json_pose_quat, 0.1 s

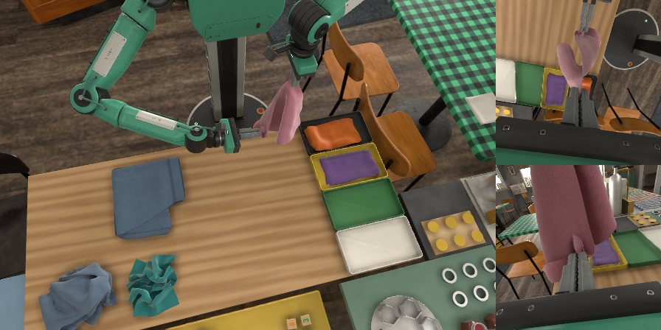R 500 -22 287, 1 99 -17, 100 -1 0, 2. L 500 72 542, 0 1 -100, -100 0 0, 2. Base. Camera 1039 -224 1293, -39 13 -91, 25 97 3
{"right": {"position": [0.500, -0.022, 0.287], "rotation": [0.454, -0.544, -0.538, -0.457], "gripper": 0.002}, "left": {"position": [0.500, 0.072, 0.542], "rotation": [0.003, -0.708, 0.706, 0.002], "gripper": 0.002}, "base": [0.000, 0.000, 0.000]}

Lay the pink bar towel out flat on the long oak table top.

{"right": {"position": [0.499, -0.021, 0.286], "rotation": [0.453, -0.545, -0.538, -0.456], "gripper": 0.003}, "left": {"rotation": [0.002, -0.708, 0.706, 0.002], "gripper": 0.003}}
